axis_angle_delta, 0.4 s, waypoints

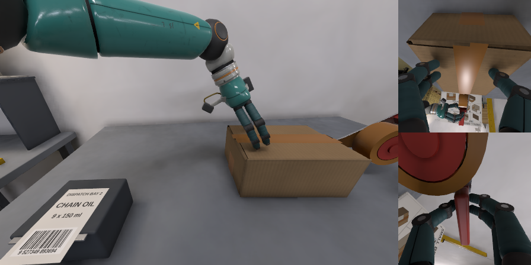R 523 -546 959, 100 -10 2, 4 63 78, 16, tips 0 -20 146, 12 13 145, -12 13 145. L 525 -140 914, -7 -49 -87, 100 -2 -7, 86, tips 0 52 145, 12 -51 146, -12 -51 146. Base. Head 0 26. Camera 200 0 1073, 90 0 -44, 0 -100 0

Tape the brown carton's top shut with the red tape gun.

right position: 0.0 -0.2 -2.0; rotation: 1.00 0.00 -0.01 14.7; gripper: 0.2; thumb: 0.0 2.3 -1.0; index: 0.0 -1.4 -0.6; middle: 0.0 -1.6 -0.7
left position: 0.0 0.0 -0.6; rotation: 0.54 -0.84 -0.01 0.3; gripper: 8.6; thumb: 0.0 0.0 0.1; index: 0.0 0.0 0.0; middle: 0.0 0.0 0.0
base: 0.0 0.0 0.0
head: 0.5 -0.2
